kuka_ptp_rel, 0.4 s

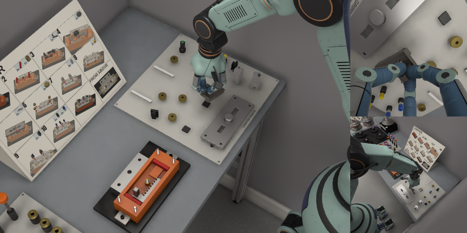R joints 8 24 109 3 40 -27, 454 -62 91, 1 1 -100, 95 30 2, 4, tips 0 -12 145, 5 3 142, -9 8 145. Torso joints 287. Base. Camera 47 704 1153, 32 -49 -81, -83 -56 0

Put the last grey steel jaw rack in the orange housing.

PTP_REL {A1 -6.50, A2 -4.55, A3 1.50, A4 -0.58, A5 2.17, A6 -34.00}
GRIP(0.0)
SET_thumb({thumb_x 0.0, thumb_y 3.6, thumb_z -1.2})
SET_index({index_x -0.6, index_y -0.5, index_z -0.3})
SET_middle({middle_x 1.3, middle_y -3.4, middle_z -2.0})
